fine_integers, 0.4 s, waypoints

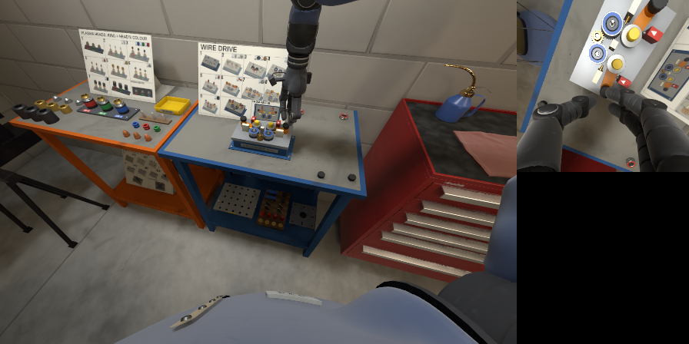R 710 -164 133, 0 1 -100, 100 10 0, 14, tips 0 -20 175, 15 13 176, -15 20 179. Base. Camera 133 -11 536, 63 -4 -77, -7 -100 0
71042,-16440,13313,-21093,-23245,-75,1449,0,-2019,17517,1517,1350,17582,-1517,2009,17882,0,0,0

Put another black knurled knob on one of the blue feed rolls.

65622,-22229,14470,-13568,-28292,27,3305,0,-2881,17632,1517,2689,17781,-1517,2813,17782,0,0,0
